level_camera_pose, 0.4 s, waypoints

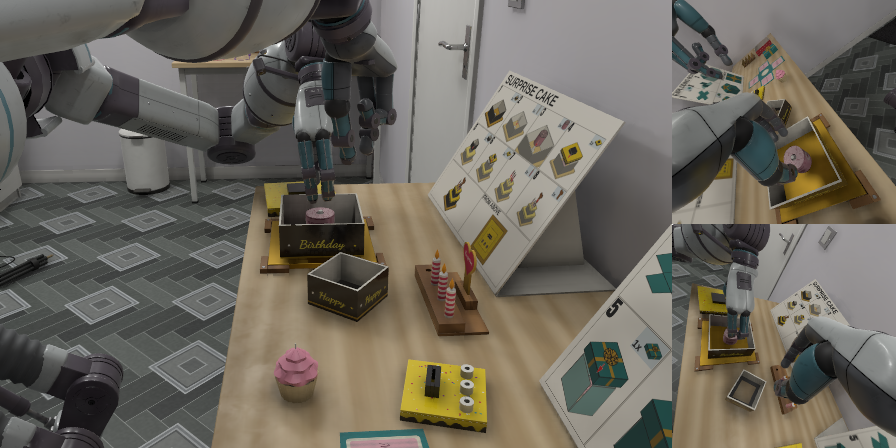R 29 215 743, 0 100 0, 56 0 83, 13, tips 21 35 153, 23 82 155, 9 54 93. L -35 343 950, 6 100 1, -11 0 99, 55, tips 21 -20 153, 30 -96 154, 5 -96 154. Base. Camera 1239, 0 40 92, 100 0 0
R507554436500600500556500583013t500500500i500500500m500500500 L491586488506600501489500599055t500500500i500500500m500500500 B500500500

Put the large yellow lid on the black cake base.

Rt501500500m499500500 L491585488506600501489500599058t500502500i500498500m500498500
